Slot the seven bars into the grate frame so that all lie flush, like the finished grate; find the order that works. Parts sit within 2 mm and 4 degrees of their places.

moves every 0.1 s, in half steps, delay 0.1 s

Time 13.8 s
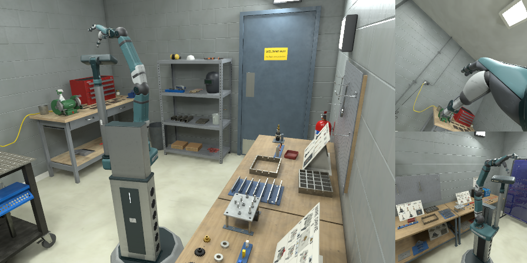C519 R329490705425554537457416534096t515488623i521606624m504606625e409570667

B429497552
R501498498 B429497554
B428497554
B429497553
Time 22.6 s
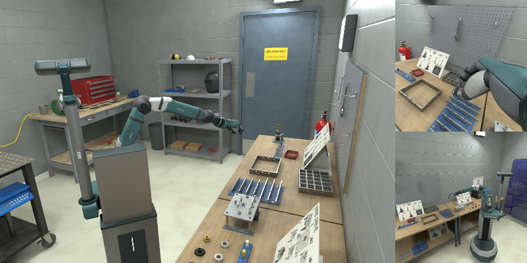C519 R557636624535580549593475474013t515533625i521561626m504561625e428577579

R547598475503508510500
R547600475502508511500
R547600475502508511500
R545602477503508510500
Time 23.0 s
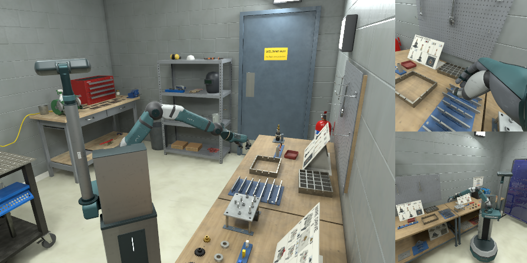C519 R567658618531582548593483468013t515533625i521561626m504561625e442586581

R543602483503508510500
R542602484503508510500
R541602486503506510500
R539602485501506508500
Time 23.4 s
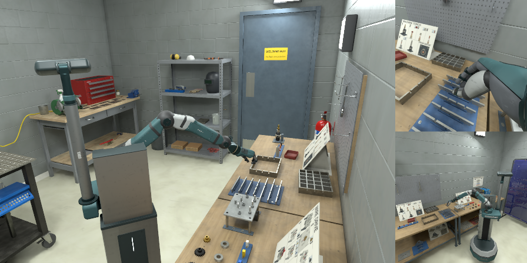C519 R576680615527583548592492463013t515533625i521561626m504561625e456598582

R537600488503506510500
R534592488503506510500
R526570492501504506500
R516546495500502503500
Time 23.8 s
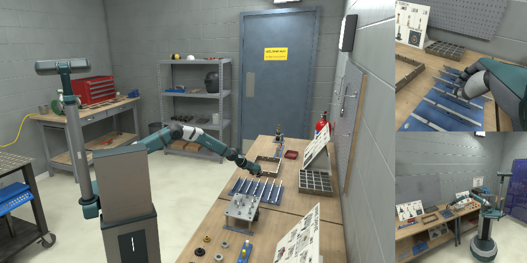C519 R584701613523585548591499459013t515533625i521561626m504561625e467615582

R508520496
hold
R500500497
R500500497
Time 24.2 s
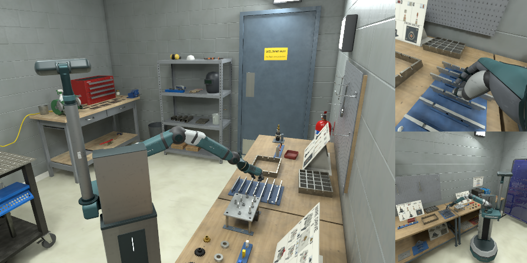C519 R585705613522585548591500458013t515533625i521561626m504561625e469621583

hold
hold
R501520498499500502500
R501542498
R503558500499500502500
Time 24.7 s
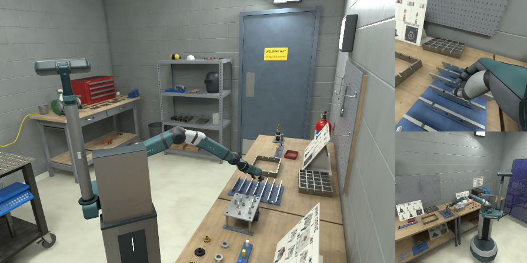C519 R585707612522585548591500458013t515533625i521561626m504561625e470622583

R501560498
R498548499
R498530499
R500512500
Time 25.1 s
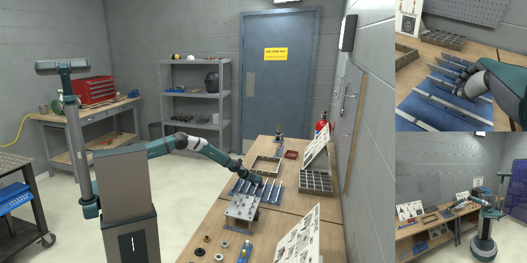C519 R585719612521585547591501458013t515533625i521561626m504561625e473629583

hold
R501500498
hold
Rt500506500i500494500m500495500
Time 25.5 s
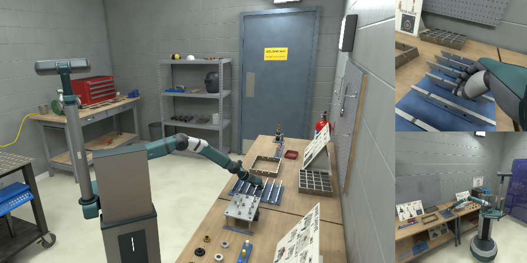C519 R586720612521585547591500458013t515533625i521561626m504561625e473631583

hold
R501502498t500506500i500494500m500494500
Rt500506500i500493500m500494500
Rt500503499i500498499m500499499
